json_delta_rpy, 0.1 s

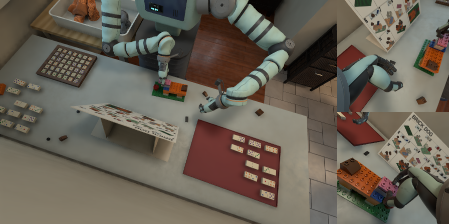R 292 78 836, 0 13 -99, 100 3 0, 12, tips 14 21 91, 15 54 92, 6 38 53. L 368 306 878, -61 -19 -77, -76 40 51, 30, tips 13 -18 105, 18 -61 105, 3 -61 105. Base. Camera 777 199 1597, -39 -6 -92, -30 95 6

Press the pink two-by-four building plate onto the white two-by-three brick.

{"right": {"position": {"x": 0.0, "y": 0.2, "z": -0.7}, "grip": 0.00}}
